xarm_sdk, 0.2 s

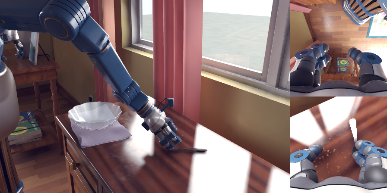R 168 -754 32, 10 -70 -70, -99 -14 0, 70, tips 0 -47 115, 15 45 117, -15 46 117. L 380 3 224, 9 -10 -99, -70 70 -13, 40, tips 0 32 116, 15 -31 118, -15 -30 118. Camera -658 -856 483, 91 22 -35, 23 -97 0
right.set_servo_cartesian([167.5, -754.0, 31.7, 179.6, -45.2, -81.6])
right.set_gripper_position(516)
right.move_thumb(0.0, -46.8, 115.4)
right.move_index(15.2, 45.1, 116.6)
right.move_middle(-15.4, 45.6, 117.0)
left.set_servo_cartesian([380.0, 3.2, 224.1, -172.4, -0.3, -135.4])
left.set_gripper_position(296)
left.move_thumb(0.0, 32.0, 116.2)
left.move_index(15.3, -30.5, 117.6)
left.move_middle(-15.2, -30.5, 117.7)

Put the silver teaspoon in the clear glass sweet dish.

right.set_servo_cartesian([166.7, -747.8, 33.9, 179.8, -45.1, -81.8])
right.move_thumb(0.0, -47.0, 114.8)
right.move_index(15.2, 45.2, 116.5)
right.move_middle(-17.3, 45.4, 117.5)
left.set_servo_cartesian([380.4, 3.2, 224.0, -172.3, -0.2, -135.4])
left.set_gripper_position(297)
left.move_thumb(0.0, 32.1, 116.1)
left.move_index(15.3, -30.7, 117.6)
left.move_middle(-15.2, -30.6, 117.7)
